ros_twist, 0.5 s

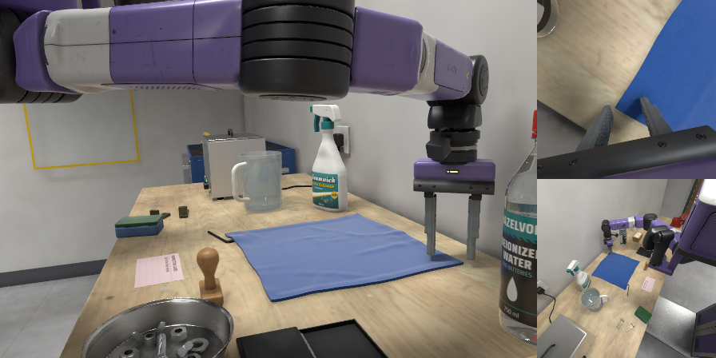R 909 -80 906, 0 0 -100, -76 65 0, 46. Camera 500 -585 1140, 22 96 -18, 97 -23 -5

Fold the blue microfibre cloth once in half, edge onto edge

twist: {linear: {x: 0.000, y: -0.001, z: -0.018}, angular: {x: 0.00, y: 0.00, z: 0.00}}
gripper: {position: 0.046}
